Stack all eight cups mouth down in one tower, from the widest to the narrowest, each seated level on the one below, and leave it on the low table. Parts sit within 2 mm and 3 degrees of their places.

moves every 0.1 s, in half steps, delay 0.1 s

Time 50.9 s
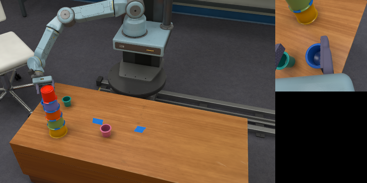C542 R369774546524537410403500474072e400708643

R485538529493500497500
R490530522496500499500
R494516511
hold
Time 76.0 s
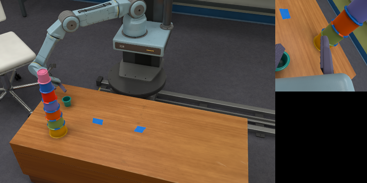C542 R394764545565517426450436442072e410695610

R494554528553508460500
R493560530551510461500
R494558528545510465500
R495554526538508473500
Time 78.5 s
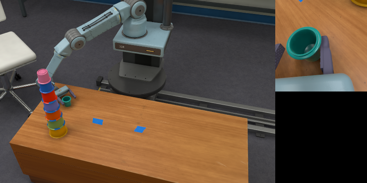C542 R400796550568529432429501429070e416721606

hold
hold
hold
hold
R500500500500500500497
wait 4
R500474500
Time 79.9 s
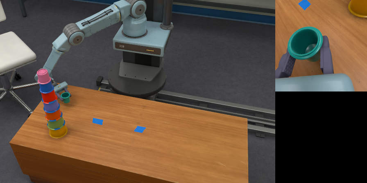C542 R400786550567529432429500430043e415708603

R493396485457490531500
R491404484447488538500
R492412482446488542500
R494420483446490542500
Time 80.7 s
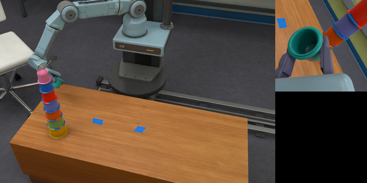C542 R397747543565513425459423451043e410680611

R493436485447500544500
R493438485447502546500
R494436487447502546500
R492438486449504545500e496480522
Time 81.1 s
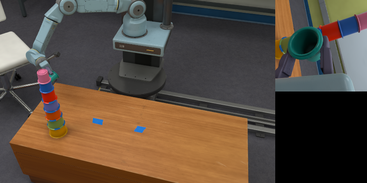C542 R395733540562503421490401488043e408673618

R492436486449508545500e499476521
R495436485450510548500
R492436486450510548500
R491436484452510548500
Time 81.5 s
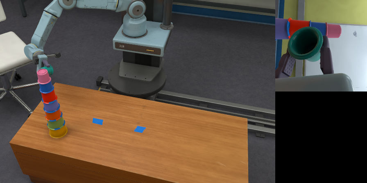C542 R394719536558494419526407526043e407669623

R491434484452514548500
R490432481452516548500
R488434476453516546500
R483434464455518547500
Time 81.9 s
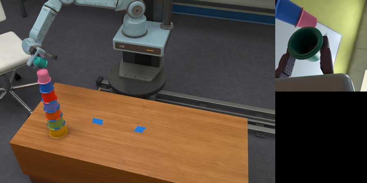C542 R392704533554484418559437551043e407666627

R482444451457520548500
R492466431457520546500
R506490415461520541500
R521504420475514527500
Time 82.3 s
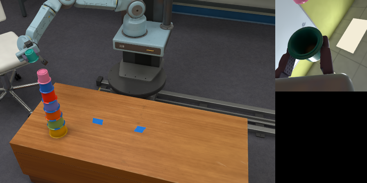C542 R389692522550475417582483555043e407669623

R533504433489508513500
R531504450
R526504465
R513502481
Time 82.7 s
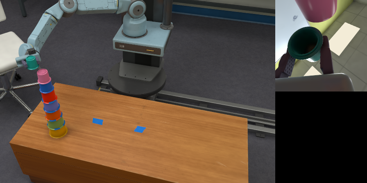C542 R394693507548471417587500550043e410675613

hold
hold
hold
hold
R516504497505500491500
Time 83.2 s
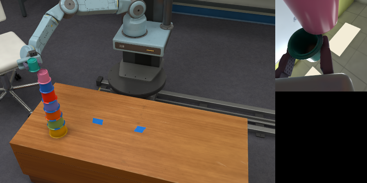C542 R396693505548471417587500550043e410676612

R532506495511500483500
R532504495511500481500
R524504494509500482500
R516504497
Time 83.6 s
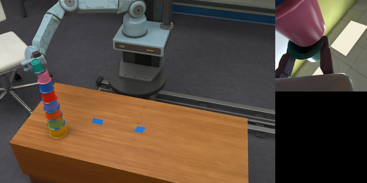C542 R401694504545472415586488549043e411672613

R511504500500500500500
R506506502497500509500
R506508502492500516500
R503508503489500519500
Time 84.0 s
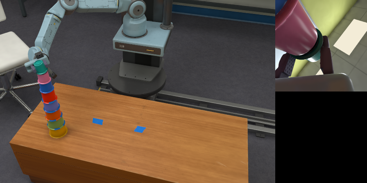C542 R404695504544472415586486549043e410672614

R501506503489500517500
R502504501
R500502500499500504500
hold
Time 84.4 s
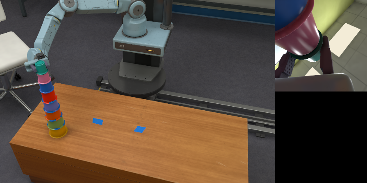C542 R404696504547471417587499550043e410674614

R500500500
Re504494495
hold
hold
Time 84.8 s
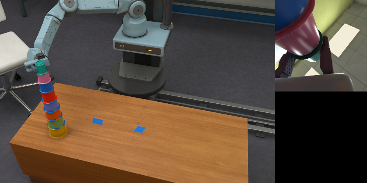C542 R404696504548471417587500550043e410674613

hold
R500502500
R502502501
hold
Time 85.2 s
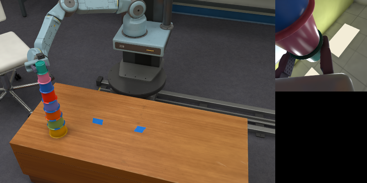C542 R404697504548471417587500550043e410673613

R500500500
hold
hold
R500500500500500500530
hold
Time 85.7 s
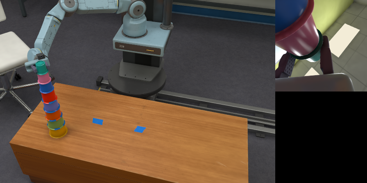C542 R404697504548471417587500550043e410673613

hold
hold
hold
hold
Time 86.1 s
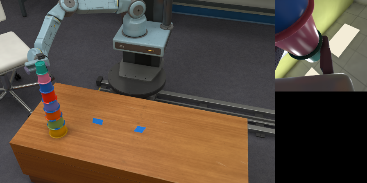C542 R404697504548471417587500550072e410674613

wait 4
R506500502
R508500507
R496498522
R482496538
R469492555
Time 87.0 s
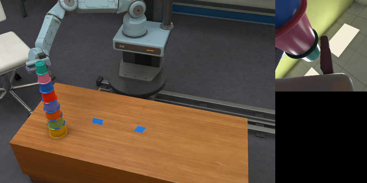C542 R405697506548471417587500550072e410672615

R464486563
R464474563
R468464557
R473464550
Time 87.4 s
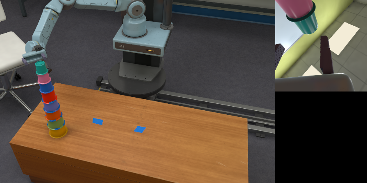C542 R397693519547471417587500549072e407668625

R476468540
R483474530
R487480523
R493490512
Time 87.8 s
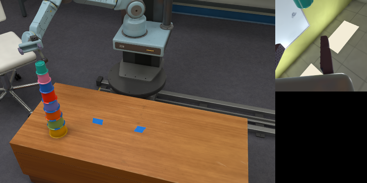C542 R392686528548471417587500550072e406662632

hold
R500500500
hold
hold
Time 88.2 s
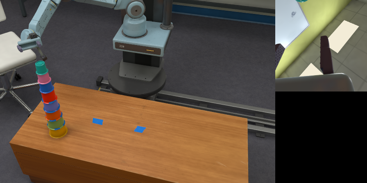C542 R391685530548471417587500550072e406661634

hold
hold
hold
hold
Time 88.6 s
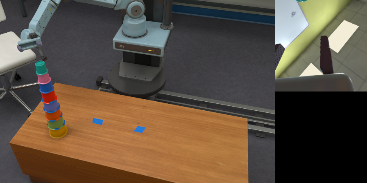C542 R391685530548471417587500550072e406661634

hold
hold
hold
hold
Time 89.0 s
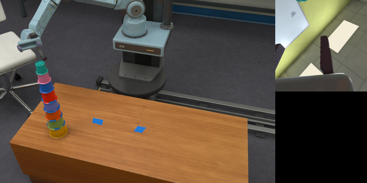C542 R391685530548471417587500550072e406661634

done
